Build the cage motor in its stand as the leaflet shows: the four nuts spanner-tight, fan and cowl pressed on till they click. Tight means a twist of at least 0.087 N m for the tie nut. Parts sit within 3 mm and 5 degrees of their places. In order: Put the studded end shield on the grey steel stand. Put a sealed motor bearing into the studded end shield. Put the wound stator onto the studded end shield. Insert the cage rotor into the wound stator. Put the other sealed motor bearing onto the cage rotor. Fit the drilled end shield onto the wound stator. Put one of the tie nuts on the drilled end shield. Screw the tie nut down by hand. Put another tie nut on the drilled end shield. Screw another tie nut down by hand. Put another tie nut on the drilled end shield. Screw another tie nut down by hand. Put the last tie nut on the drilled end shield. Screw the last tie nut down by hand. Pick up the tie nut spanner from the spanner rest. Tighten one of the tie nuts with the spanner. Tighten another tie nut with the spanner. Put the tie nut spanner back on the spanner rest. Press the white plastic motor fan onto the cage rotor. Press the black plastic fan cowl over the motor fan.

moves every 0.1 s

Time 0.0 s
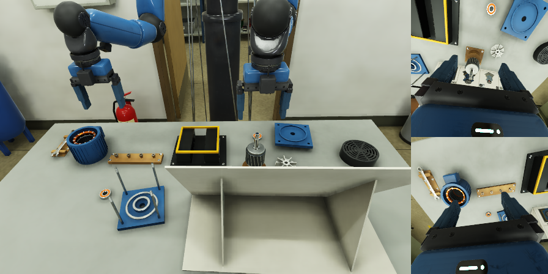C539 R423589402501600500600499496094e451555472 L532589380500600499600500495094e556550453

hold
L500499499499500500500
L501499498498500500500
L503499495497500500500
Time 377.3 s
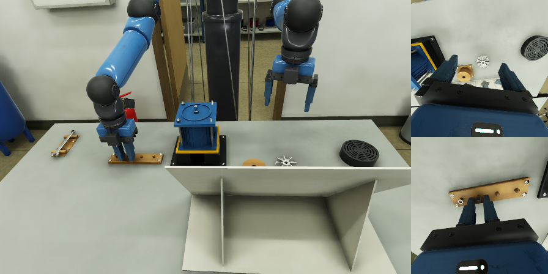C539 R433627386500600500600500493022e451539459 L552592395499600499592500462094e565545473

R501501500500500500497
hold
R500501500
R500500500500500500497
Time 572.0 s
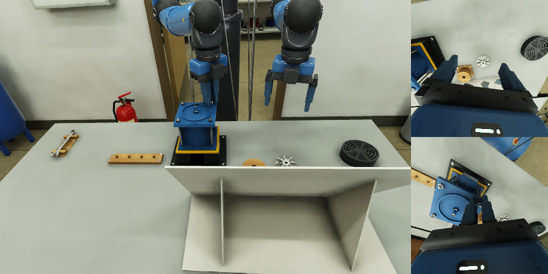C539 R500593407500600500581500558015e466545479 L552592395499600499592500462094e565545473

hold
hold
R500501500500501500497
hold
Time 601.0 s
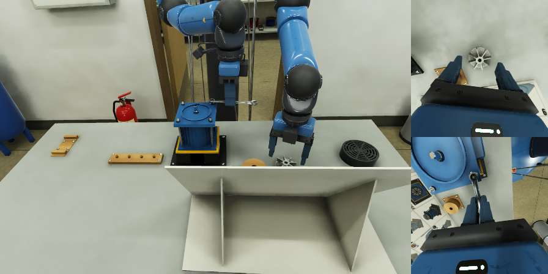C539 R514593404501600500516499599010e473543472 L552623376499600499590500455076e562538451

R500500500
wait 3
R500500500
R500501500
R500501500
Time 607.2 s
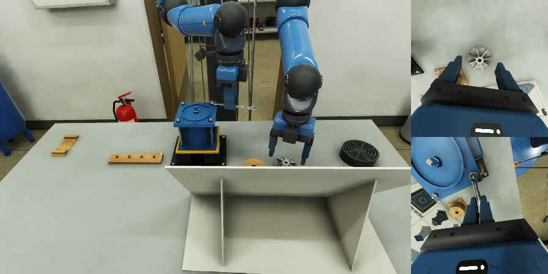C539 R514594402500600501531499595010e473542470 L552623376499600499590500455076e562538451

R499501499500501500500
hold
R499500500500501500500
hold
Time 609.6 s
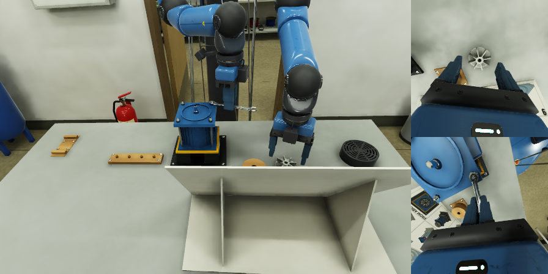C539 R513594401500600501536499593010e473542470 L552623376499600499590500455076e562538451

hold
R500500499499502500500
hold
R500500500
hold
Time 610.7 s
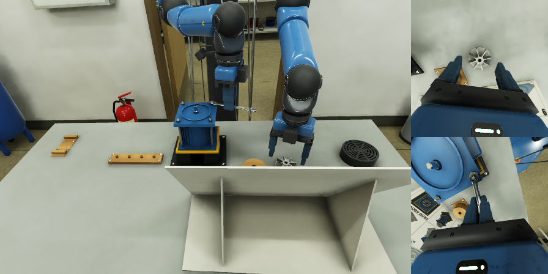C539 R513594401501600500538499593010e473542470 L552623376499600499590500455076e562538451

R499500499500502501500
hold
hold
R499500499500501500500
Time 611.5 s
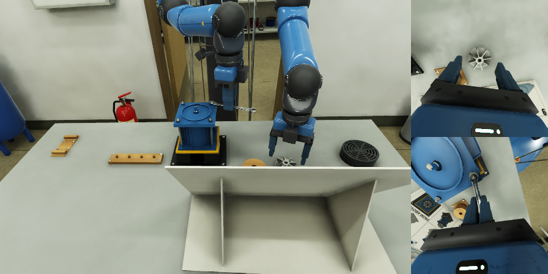C539 R513594400501600501540499592010e473542469 L552623376499600499590500455076e562538451

hold
R499500499500501500500
hold
R499500500499501501500
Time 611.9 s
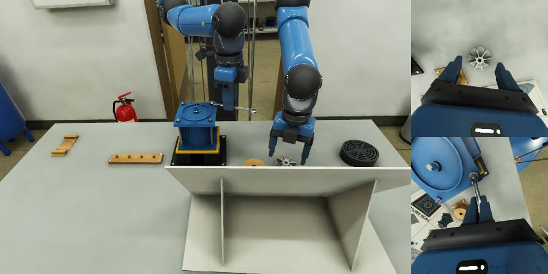C539 R513594400501600501541499591010e473542469 L552623376499600499590500455076e562538451

hold
hold
R499500499500501500500
hold
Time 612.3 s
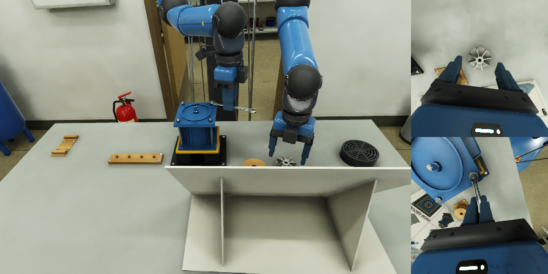C539 R513594400501600501541499591010e473542469 L552623376499600499590500455076e562538451

R499500499500501500500
R499501499500502501500
hold
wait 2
R499501499500501500500
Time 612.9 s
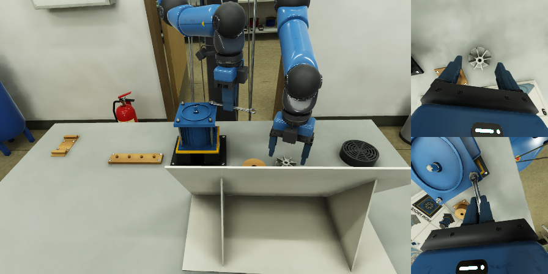C539 R513594400500600501542499591010e474542469 L552623376499600499590500455076e562538451

R499501499500502500500
hold
R499501500
hold
hold
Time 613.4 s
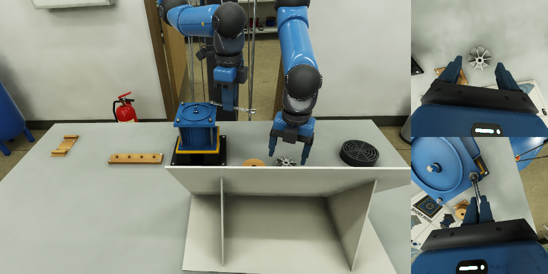C539 R513594400501600501543499590010e473542469 L552623376499600499590500455076e562538451

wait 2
R499501500500501500500
hold
R499501499500502500500
hold
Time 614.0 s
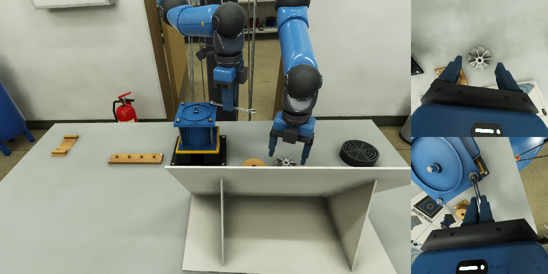C539 R513594400501600501545499589010e473542469 L552623376499600499590500455076e562538451

hold
hold
R500501499500502500500
hold
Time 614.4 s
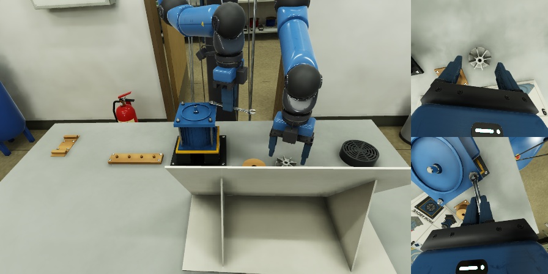C539 R513594400501600501546499589010e474542469 L552623376499600499590500455076e562538451

R500500499499502500500
hold
hold
hold
R500500499500501500500
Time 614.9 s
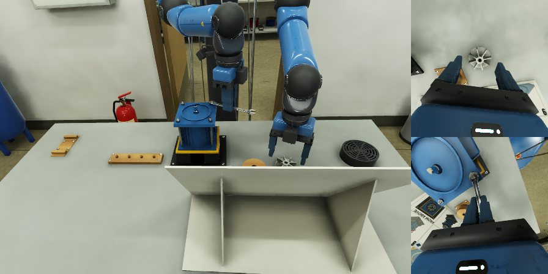C539 R513594400501600501547499588010e473542469 L552623376499600499590500455076e562538451

hold
R500500499500502500500
hold
R500500499
hold
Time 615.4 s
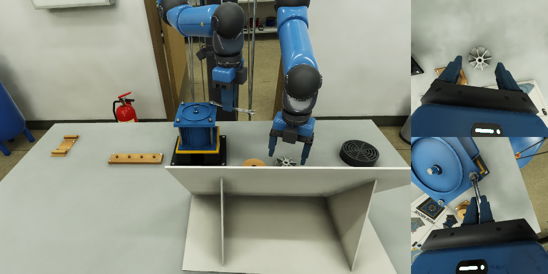C539 R513594399501600501548499588010e473542469 L552623376499600499590500455076e562538451

hold
R500500499500501501500
R500501499500502501500
R499500499
R499500499500502500500
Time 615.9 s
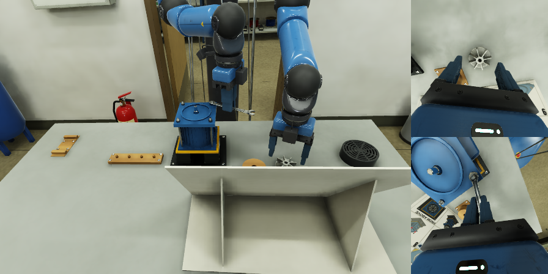C539 R513594399501600501549499587010e474542468 L552623376499600499590500455076e562538451

hold
hold
hold
R499501499500502501500
hold
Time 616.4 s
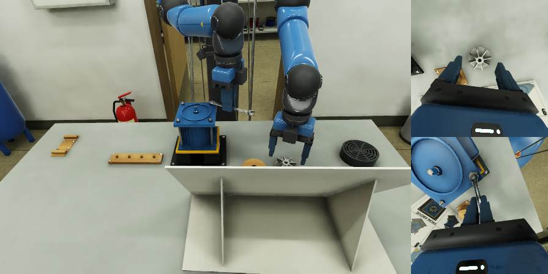C539 R513594399501600501550499586010e474542468 L552623376499600499590500455076e562538451

R499500499500502500500
hold
hold
hold
R499501499
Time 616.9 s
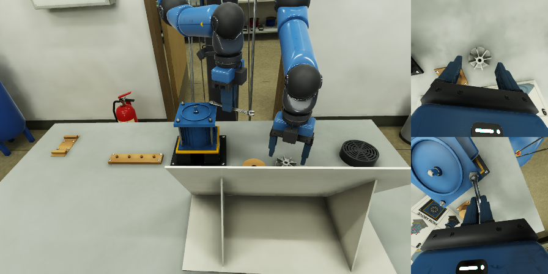C539 R512594399501600501551499586010e474542468 L552623376499600499590500455076e562538451

R499501499500502501500
hold
hold
R499501500500502500500
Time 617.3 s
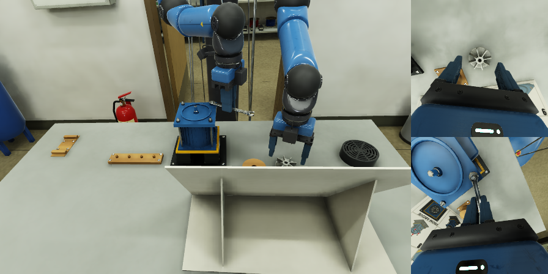C539 R512594399501600501552499585010e474542468 L552623376499600499590500455076e562538451

hold
R499501500500502500500
hold
hold
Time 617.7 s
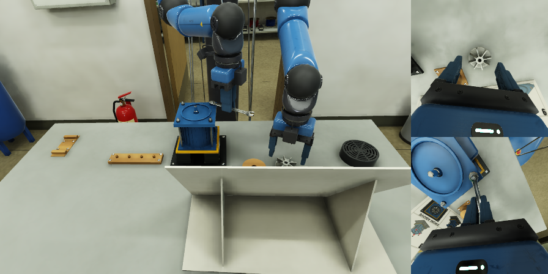C539 R512594399501600501553499585010e473542468 L552623376499600499590500455076e562538451

R500500499500502501500
hold
R499500499500502500500
R499500499500503500500
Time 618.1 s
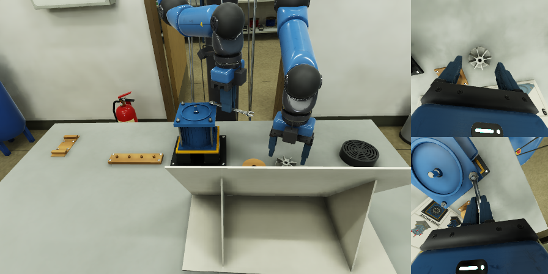C539 R512594398501600501555499584010e474542468 L552623376499600499590500455076e562538451

hold
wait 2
R500501499
R500501499500502500500
hold
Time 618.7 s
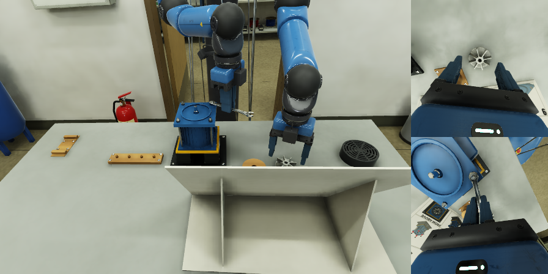C539 R512594398501600501556499583010e474542468 L552623376499600499590500455076e562538451

R500501499500502500500
hold
hold
R501501501500498500500
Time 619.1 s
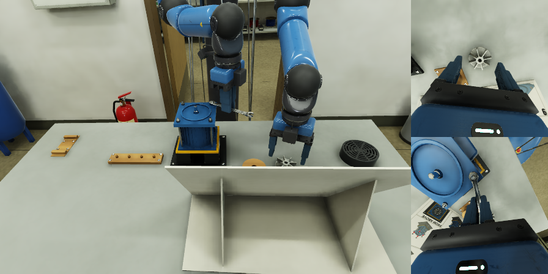C539 R512594398501600501557499582010e474542468 L552623376499600499590500455076e562538451

R502500502500494500500
R503500504500489500500
R503500505500486500500
R502500506500485500500
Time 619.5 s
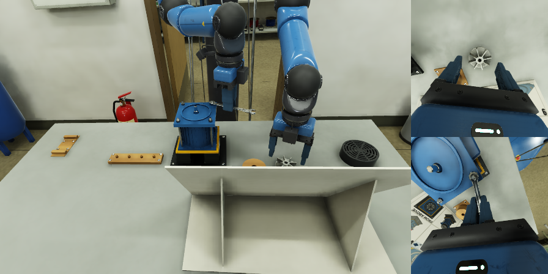C539 R513594400500600501542499591010e474542469 L552623376499600499590500455076e562538451

R502500506499485499500
R501500506500485500500
R501500507500484500500 L499500500
R501500507500484500500
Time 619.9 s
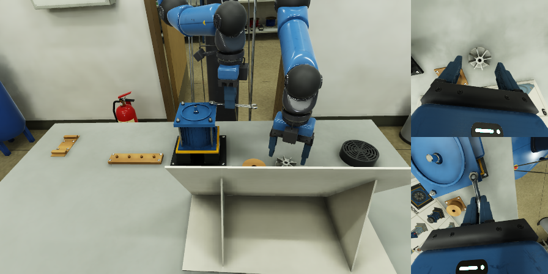C539 R514594403501600500521500598010e473543471 L552623376499600499590500455076e562538451

R501500506500484500500
R500500506500484500500
R499500506500485500500
R499500505500485501500
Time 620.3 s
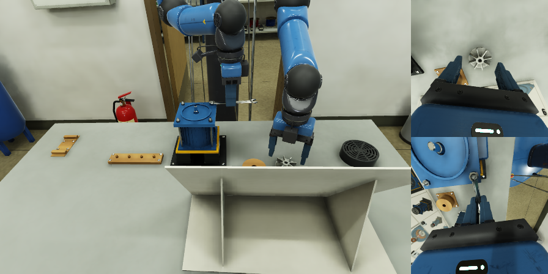C539 R514594406501600501498499600010e472543473 L552623376499600499590500455076e562538451

R498501505500485501500
R498501505500487500500
R498501503500490500500
hold
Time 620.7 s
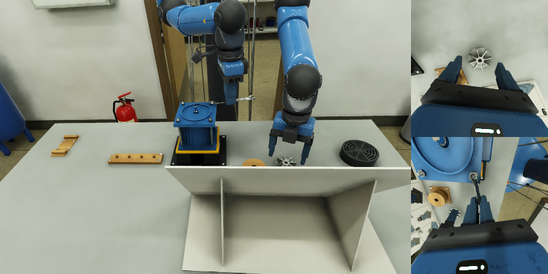C539 R514594408500600501483499598010e471544475 L552623376499600499590500455076e562538451

R499501500
R499501499500499500500
hold
R499501499500500500500
R499501498500503500500
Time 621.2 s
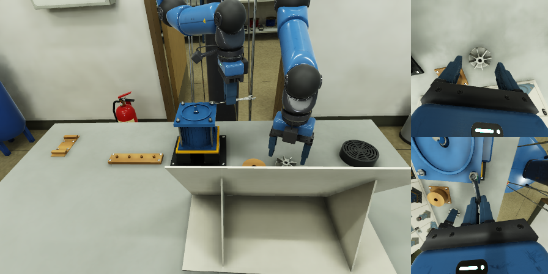C539 R514594408500600501482499598010e471544475 L552623376499600499590500455076e562538451

R500501496500506500500
R500501494500511500500
R500501493500514500500
R500501493500515500500
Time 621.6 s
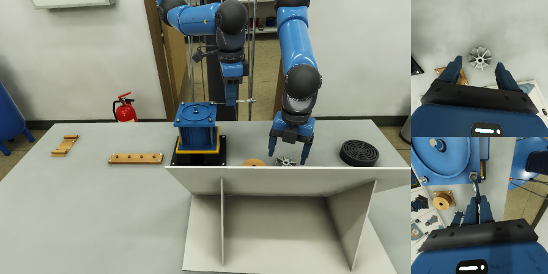C539 R514594406499600501497499600010e472543473 L552623376499600499590500455076e562538451

R499501492499515499500
R498500492499515499500
R498500493499516500500
R497500493500516500500
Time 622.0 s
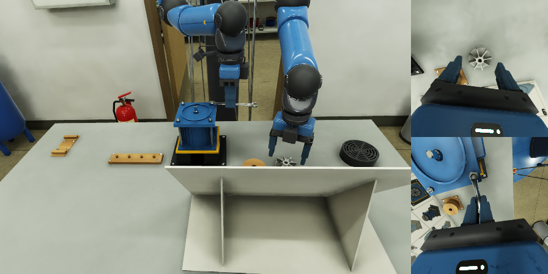C539 R514594403500600501519499598010e473543471 L552623376499600499590500455076e562538451

R497500493500516500500
R497501493500516500500
R497501494500515500500
R497501495499512500500
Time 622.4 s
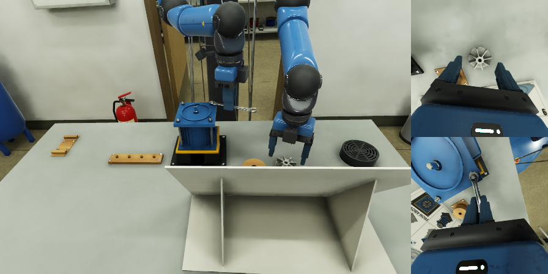C539 R513594401500600501539499592010e473542469 L552623376499600499590500455076e562538451

R497500497500509500500
R498500498500506500500
hold
hold
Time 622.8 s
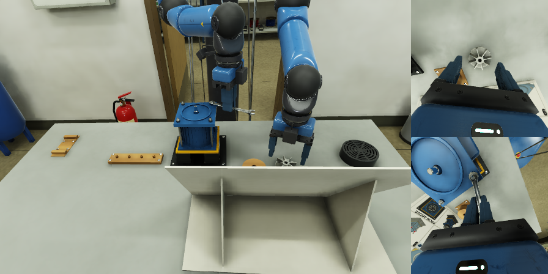C539 R513594399501600501548499588010e473542469 L552623376499600499590500455076e562538451

R500500502500497500500
R501500504500493501500
R502501505500489501500
R502501507500486500500
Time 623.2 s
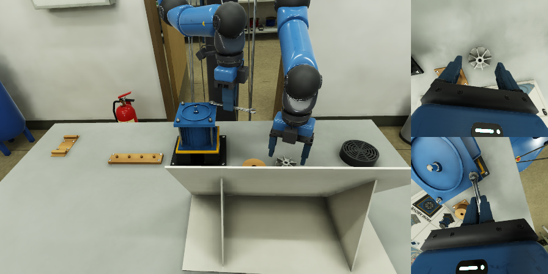C539 R513594400500600501540500592010e474542469 L552623376499600499590500455076e562538451

R502501508500485499500
R501501508500484499500
R501501508501484500500
R500501508501484500500
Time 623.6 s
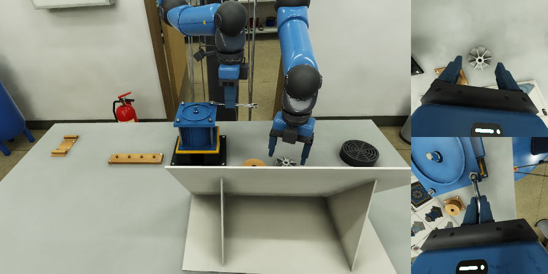C539 R514594403500600500517500598010e473543472 L552623376499600499590500455076e562538451

R500501507500484500500
R499501507500484500500
R499501508500484500500
R499501508500483500500
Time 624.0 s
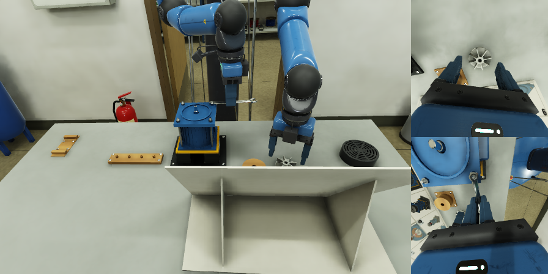C539 R514594407500600500494500600010e472544474 L552623376499600499590500455076e562538451

R498501507500483500500
R498501507500484500500
R498501506501484500500
R497502506501484500500
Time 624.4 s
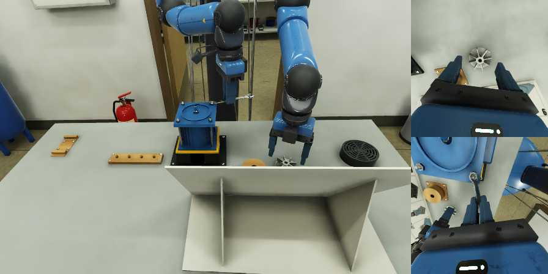C539 R514594410500600501470499595010e471544476 L552623376499600499590500455076e562538451

R497502506500484500500
R497502505500484500500
R497502504500487499500
R498502502500491499500
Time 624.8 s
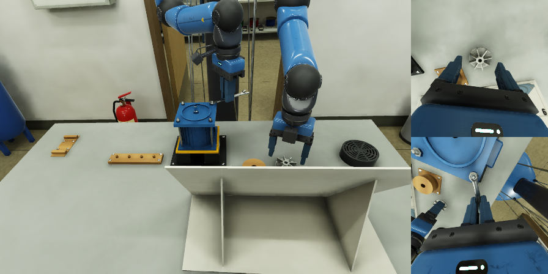C539 R513594412499600500451499587010e469545479 L552623376499600499590500455076e562538451

R498502500500495499500
R499502499
R500502499501499500500
hold
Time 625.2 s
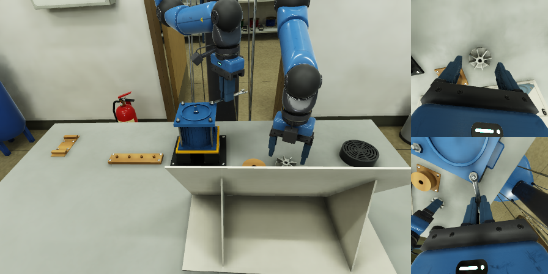C539 R512594413499600500446499584010e469545479 L552623376499600499590500455076e562538451

hold
R499501500500496499500
R498501502500493499500
R497501503500490499500
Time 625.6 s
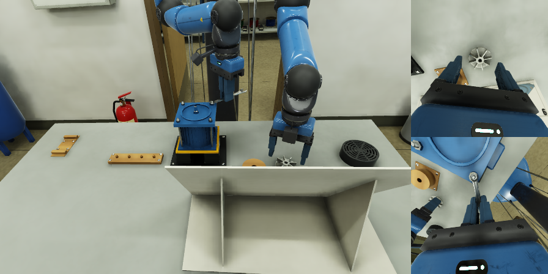C539 R512594414499600500442499581010e468545480 L552623376499600499590500455076e562538451

R496501503500488500500
R496501503500489500500
R497501502500492499500
hold
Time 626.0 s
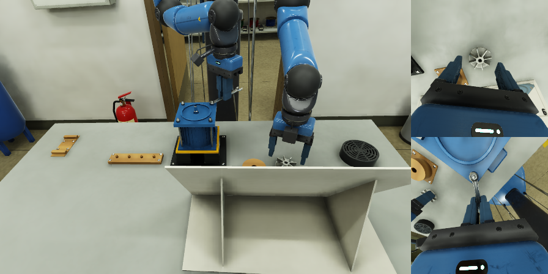C539 R510594415500600500430500572010e467546482 L552623376499600499590500455076e562538451

R499501499501499500500
hold
R500501499
hold
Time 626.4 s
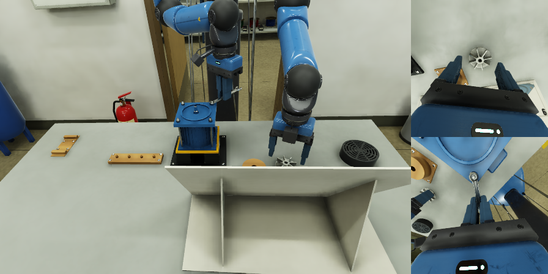C539 R510594415499600501430499571010e467546481 L552623376499600499590500455076e562538451

R501501498500503500500
R502500496500507500500
R503500495500511499500
R503501494500514499500
